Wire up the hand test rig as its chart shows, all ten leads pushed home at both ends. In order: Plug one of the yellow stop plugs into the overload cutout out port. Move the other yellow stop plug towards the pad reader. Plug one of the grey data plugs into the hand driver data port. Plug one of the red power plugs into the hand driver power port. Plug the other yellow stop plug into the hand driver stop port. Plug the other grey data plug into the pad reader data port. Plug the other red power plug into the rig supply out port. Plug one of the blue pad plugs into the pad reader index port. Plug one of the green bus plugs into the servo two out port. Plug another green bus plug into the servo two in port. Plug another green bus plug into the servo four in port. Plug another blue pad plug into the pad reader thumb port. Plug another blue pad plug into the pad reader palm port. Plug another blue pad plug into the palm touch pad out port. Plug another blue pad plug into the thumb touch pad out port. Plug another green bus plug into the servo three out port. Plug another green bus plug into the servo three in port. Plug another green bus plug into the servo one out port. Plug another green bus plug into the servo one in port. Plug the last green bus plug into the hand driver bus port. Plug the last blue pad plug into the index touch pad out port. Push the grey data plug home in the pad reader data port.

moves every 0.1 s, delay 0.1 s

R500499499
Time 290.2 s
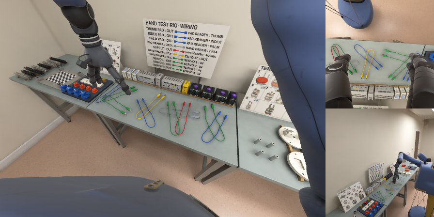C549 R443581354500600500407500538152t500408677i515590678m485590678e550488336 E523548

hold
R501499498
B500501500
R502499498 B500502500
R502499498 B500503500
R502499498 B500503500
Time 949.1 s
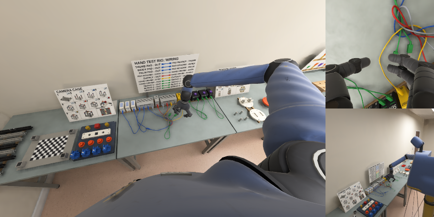C553 R544707392500600500419500558039t500467659i515527660m485529660e639577361 E488552

R471498511500506499500t500504500i500496500m500495500
R474501510500505500500t500506500
R483509506500504500500t500504499i500499499m500499499
R493514502t500507497i500496498m500497498
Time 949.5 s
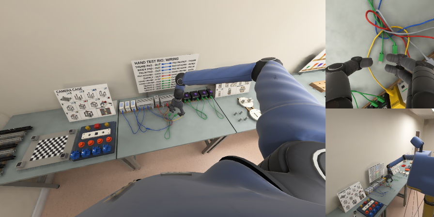C553 R533707396500600500424500565028t500473659i515523660m485523660e628579367 E488552

R498513500t500499500i500499500m500499500
R499508499t500503499i500496499m500496499
Rt500500502i500501501m500500501
Rt500501501m500501501
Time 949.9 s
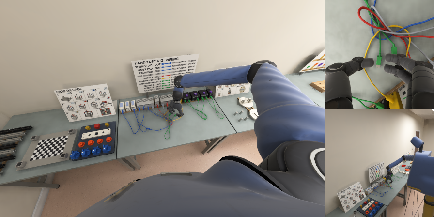C553 R532713397500600500424501565022t500476657i515520659m485521659e625582368 E488552

hold
R500499499
Ri500501500e500498500
hold
hold
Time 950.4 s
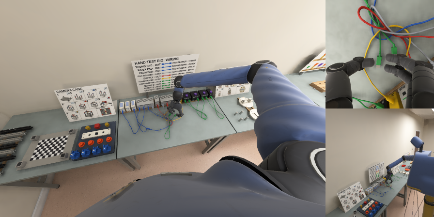C553 R532713397500600500424500565024t500476658i515522660m485522660e625582368 E488552

R501507499500501500500
R502514499500502500500
R501516499
R499512499501501500500
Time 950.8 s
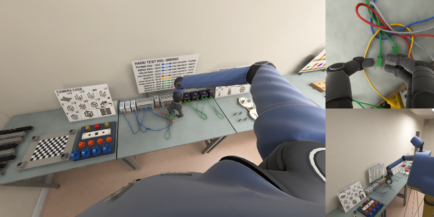C553 R533717397500600499425501567024t500476658i515523660m485522660e625584367 E488552

R499508499
R500505499
hold
R500500498
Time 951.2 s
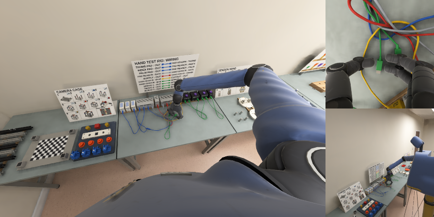C553 R533721397500600500426500567024t500476658i515522659m485522660e624587367 E488552

hold
Ri500501501
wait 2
R499499499
R499498499
Ri500501502
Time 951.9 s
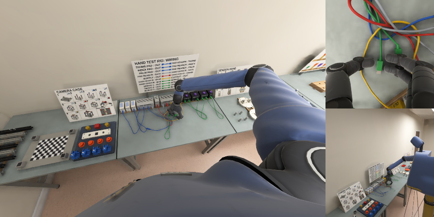C553 R533721397500600500426500567024t500476658i515522659m485522660e625587367 E488552

Rt500504500i500497501m500496500
Rt500505500i500495500m500495500
Rt500505500i500495500m500495500
Rt500504500i500495500m500495500
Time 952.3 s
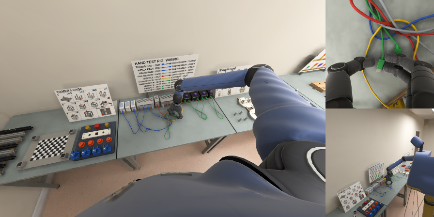C553 R533721397500600500426500567018t500479658i515520660m485519660e625587367 E488552

Rt500503500i500495500m500495500
Rt500503500i500495500m500495500
Rt500503500i500495500m500495500
Rt500499500i500495500m500500499
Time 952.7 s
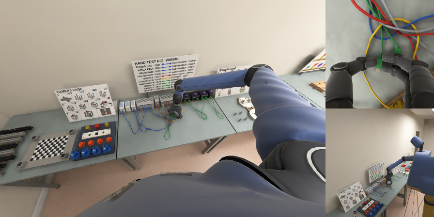C553 R533721397500600500426500567008t500483659i515513660m485514660e624587367 E488552

Ri500494500m500501500
Rt500501499i500499499m500498499
Rt500505498i500499498m500496499
hold
